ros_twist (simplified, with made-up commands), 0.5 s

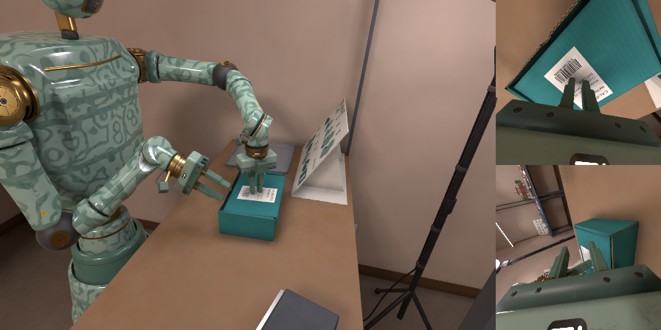R 469 -28 146, 88 4 -47, -46 -2 -89, 37. L 539 82 94, 0 0 -100, 79 61 0, 14. Base. Camera 696 -619 565, -22 85 -47, 97 26 0

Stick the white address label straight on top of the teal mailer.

right_twist: {linear: {x: 0.018, y: -0.153, z: 0.042}, angular: {x: -0.02, y: 0.13, z: 0.01}}
right_gripper: {position: 0.040}
left_twist: {linear: {x: -0.028, y: -0.002, z: 0.015}, angular: {x: 0.00, y: 0.00, z: 0.00}}
left_gripper: {position: 0.014}
cmd_vel: {linear: {x: 0.000, y: 0.000}, angular: {z: 0.000}}
